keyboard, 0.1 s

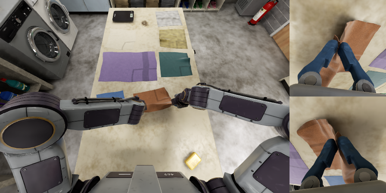R 182 541 171, -3 99 17, 18 17 -97, 2. L -38 541 130, -3 99 16, -19 -16 97, 1. Base. Head 0 69. Camera 1480, 0 93 36, 100 0 0

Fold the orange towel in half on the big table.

R> a2 r16 s10 e1 x2 L> a2 r16 s6 i1 e1 x1
